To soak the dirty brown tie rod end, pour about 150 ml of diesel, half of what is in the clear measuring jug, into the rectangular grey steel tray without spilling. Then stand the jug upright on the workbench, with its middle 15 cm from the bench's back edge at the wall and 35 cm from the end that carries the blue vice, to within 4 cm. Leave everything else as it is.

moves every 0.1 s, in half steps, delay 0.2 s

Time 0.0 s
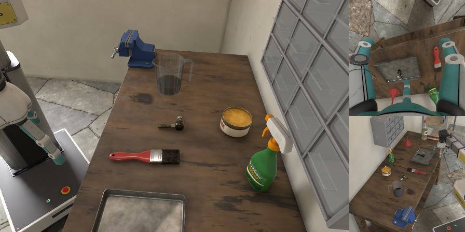C544 R429593326500600500575500566142t500418647i571541647m429541647e411531344

hold
R502500501
R507500504
R513500509
R523500515
R535500523
R544500531500498500500
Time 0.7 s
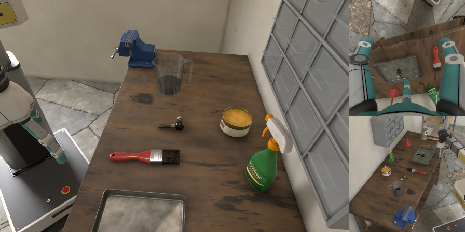C544 R431593327500600500575500566142t500418647i571541647m429541647e414531345

R551500538
R558500547
R567500555500498500500
R573500564
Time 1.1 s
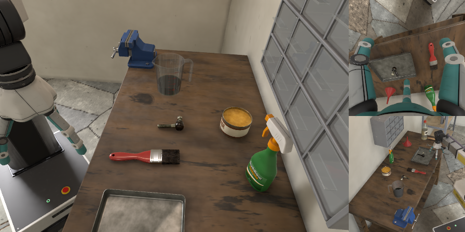C544 R441593334500600500575500566142t500418647i571541647m429541647e423531352

R576500571501498498500
R577500579501498498500
R581500588
R580500597500498500500
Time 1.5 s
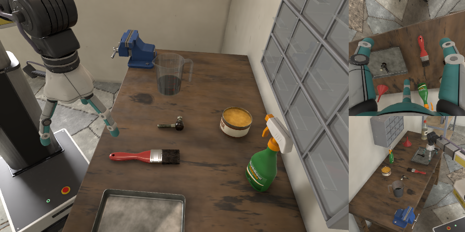C544 R456593348500600500574500567142t500418647i571541647m429541647e437531364

R578500603500496500500
R577500610
R572500616501498498500
R567500620503498499500
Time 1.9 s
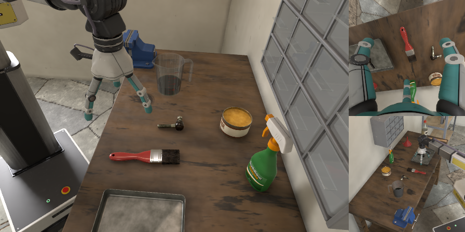C544 R473593370500600499573501569142t500418647i571541647m429541647e453531383

R562500624503498499500
R558500624501498498500
R551500624501496498500
R542500623
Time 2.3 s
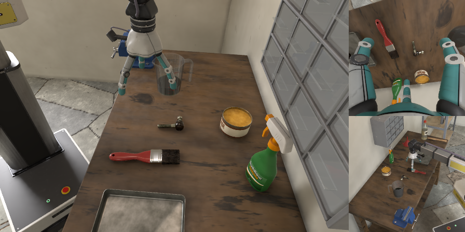C544 R488593396500600500572500570142t500418647i571541647m429541647e465531405

R537500619
R530500615500498500500
R526500607
R519500599503498499500
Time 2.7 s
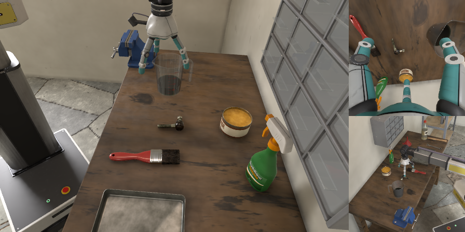C544 R496593422500600500571500571142t500418647i571541647m429541647e472531427

R514500588503498499500
R511500579
R507500569
R505500555
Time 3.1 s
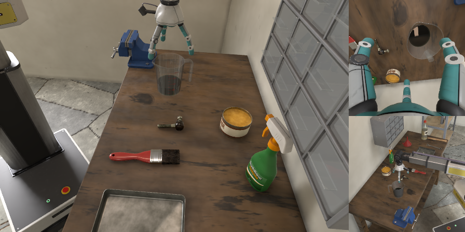C544 R500593443500600500569500572142t500418647i571541647m429541647e476531444

R503500540500498500500
R501500527
R501500513
R501500503
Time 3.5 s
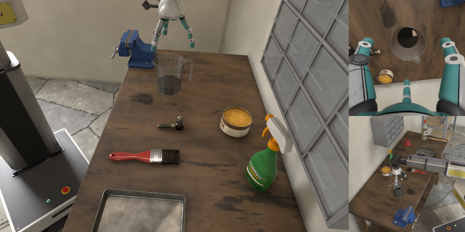C544 R501593454500600500569500573142t500418647i571541647m429541647e477531452

hold
hold
R500502500
R500512500e498512499
R500528500e498528499
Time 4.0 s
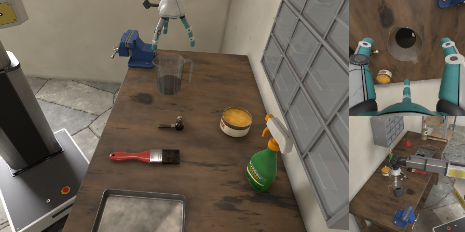C544 R501593455500600500569500573142t500418647i571541647m429541647e477532452

R500542500e498540499
R500554500e498546499
R498558499e498546499
R498558499e498544499
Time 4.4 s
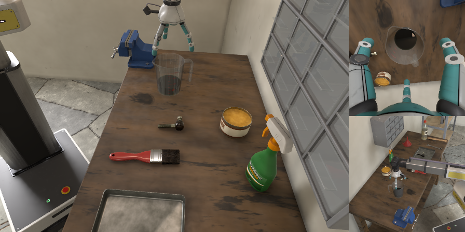C544 R502601455500600500569500573142t500418647i571541647m429541647e477539452

R500558500e500544500
R500558500e500544500
R500558500e500544500
R500552500e500544500
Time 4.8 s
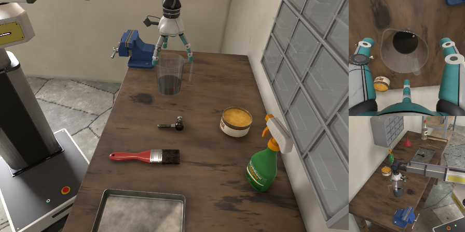C544 R501611455500600500569500573142t500418647i571541647m429541647e477549452

R500538500e500538500
hold
hold
hold
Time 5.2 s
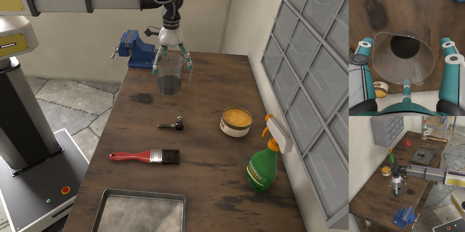C544 R501619455500600500569500573142t500418647i571541647m429541647e477557452

hold
hold
R499500494t500504500i497498500m503498500
R498500489t500505500i496498500m504498500
R498500489i496498500m504498500
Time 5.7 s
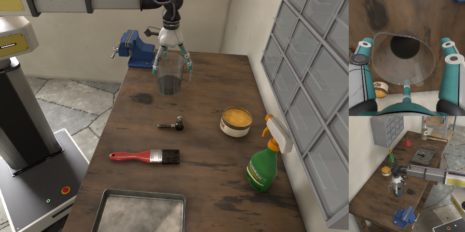C544 R501618455500600500569500573142t500418647i571541647m429541647e476557452

Rt500504500i496498500m504498500
R500500500t500503500i496498500m504498500
Rt500503500
Rt500503500i497498500m503498500
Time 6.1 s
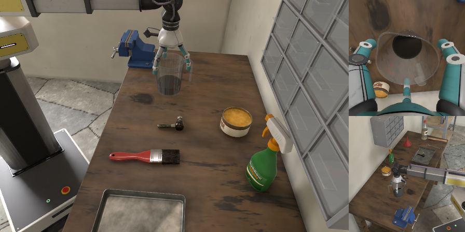C544 R501618453500600500569500573135t500424647i565538647m435538647e476557451

Rt500503500i497498500m503498500
Rt500503500i497498500m503498500
Rt500503500i497498500m503498500
Rt500503500i497498500m503498500
Rt500503500i497498500m503498500
Rt500503500i497498500m503498500
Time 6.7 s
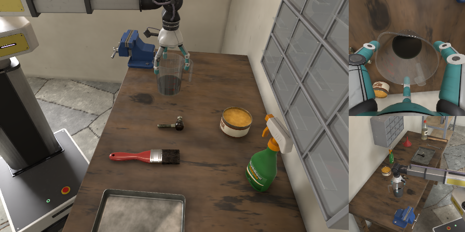C544 R501618453500600500569500573119t500432647i558533647m442533647e476557451

Rt500503500i497498500m503498500
Rt500503500i497498500m503498500
Rt500501500i501501500m503498500
Rt500504501i493496501m506497501
Rt500516501i478488500m521488500
Rt500527499i464479496m534481496
Rt500529498i462478494m537479494
hold
Ri462478495
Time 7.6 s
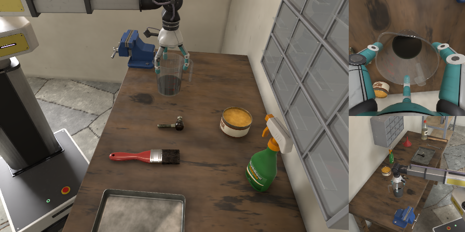C544 R501618453500600500569500573110t500437647i555532647m446531647e476557451

Rm537478495
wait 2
R500490500e500490500
R500474500e500474500
R498456499e500462500
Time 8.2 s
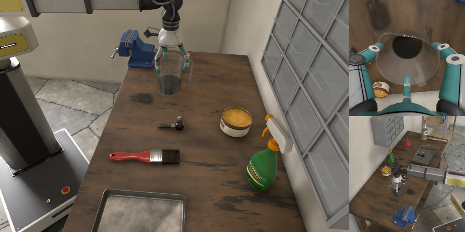C544 R501618453500600500569500573110t500438647i555532647m446532647e476556451

R498444499e500456500
R500438500e500454500
R500438500e500456500
R500440500e498456499
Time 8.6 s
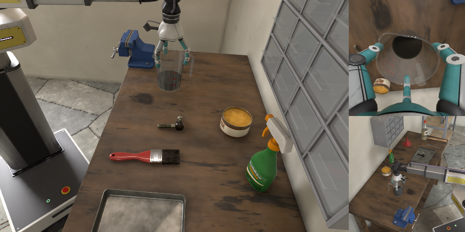C544 R501610453500600500569500573110t500438647i555532647m446532647e476547451

R498450499m538479495e498456499
R498466499e498470499
Re498490499
R500500500
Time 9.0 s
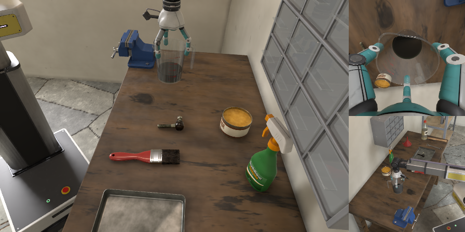C544 R501600453500600500569500573110t500438647i555532647m446532647e476538451

hold
hold
R498500484
R500500467
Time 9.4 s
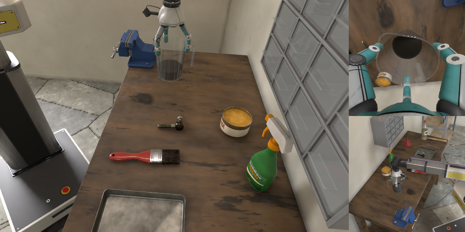C544 R501599453500600500569500573110t500438647i555532647m446532647e476538451

R502500446
R501498432
R501498425500498500500
R501498425
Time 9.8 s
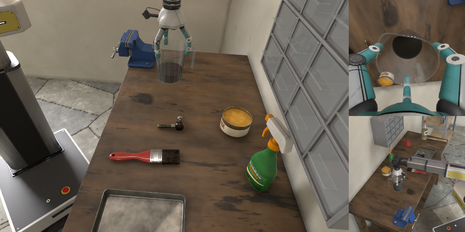C544 R502599445500600500569500573110t500438647i555532647m446532647e477538442

R502500427
R500500426
R500500426500498500500
R500498426
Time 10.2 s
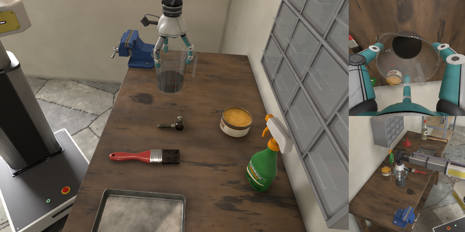C544 R502599429500600500568500573110t500438647i555532647m446532647e477538428

R503498426499498497500
R501500425
R500500426501500496500
R499498428502498494500m538480494
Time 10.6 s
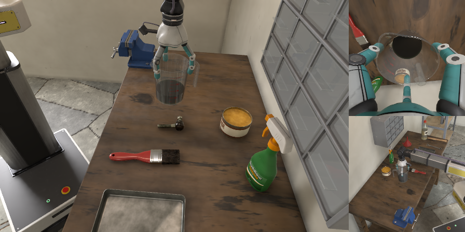C544 R503599413501600500567499574110t500438647i555532647m446532647e477538414

R500498431502498489500
R499496432503500485500
R498496437504500483500
R499494440506498483500
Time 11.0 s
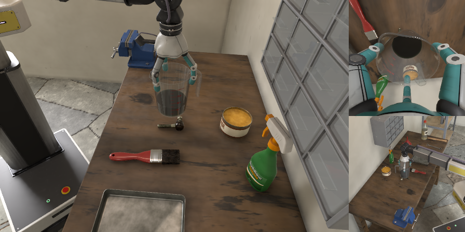C544 R503599397507600502566494575110t500438647i555532647m446532647e473538400

R500494441506498480500
R500492441506500480500i461478495
R499490442506500480500
R500486441506498480500
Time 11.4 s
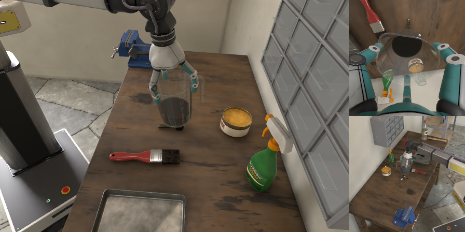C544 R503598384520598506564482575110t500438647i555532647m446532647e466538387

R499486440506498480500
R499484440507500478500
R499484440507500478500
R499482440508500481500
